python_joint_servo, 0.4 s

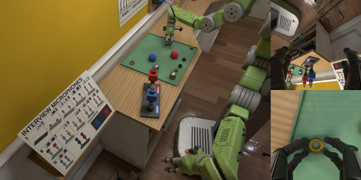R joints 40 11 21 54 147 105 12, 428 -488 30, 0 0 -100, -8 100 0, 38, tips 19 -27 147, 18 27 147, -18 27 147, -18 -27 147. L joints 69 -6 56 51 134 162 -101, 304 502 182, 26 -43 -87, 85 52 0, 126, tips 18 74 147, 18 -74 147, -18 -74 147, -18 74 147. Torso joints 840. Base. Camera 435 830 946, 12 -64 -76, -98 -20 0
right.servo_j([0.700, 0.185, 0.374, 0.949, 2.569, 1.826, 0.212])
right.gripper.move(0.038)
right.move_thumb(0.019, -0.027, 0.147)
right.move_index(0.018, 0.027, 0.147)
right.move_middle(-0.018, 0.027, 0.147)
right.move_ring(-0.018, -0.027, 0.147)
left.servo_j([1.209, -0.109, 0.975, 0.896, 2.346, 2.825, -1.761])
left.gripper.move(0.126)
left.move_thumb(0.018, 0.074, 0.147)
left.move_index(0.018, -0.074, 0.147)
left.move_middle(-0.018, -0.074, 0.147)
left.move_ring(-0.018, 0.074, 0.147)
torso.move(0.840)
base.move(0.000, 0.000, 0.000)

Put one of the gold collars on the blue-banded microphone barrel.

right.servo_j([0.696, 0.182, 0.372, 0.952, 2.572, 1.819, 0.219])
right.move_thumb(0.019, -0.027, 0.146)
right.move_index(0.018, 0.028, 0.146)
